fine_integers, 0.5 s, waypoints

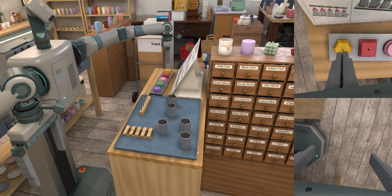R 306 -470 239, 0 0 -100, 0 -100 0, 128. L 538 710 103, 1 0 -100, 1 -100 0, 2. Camera 703 -872 715, -18 85 -50, 98 18 -6
30562,-47026,23861,31402,1,-33,12800,53774,70954,10253,31392,197,106,237

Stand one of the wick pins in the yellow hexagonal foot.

30569,-47059,23843,31396,117,-30,12800,53748,70991,10207,31383,427,93,1932
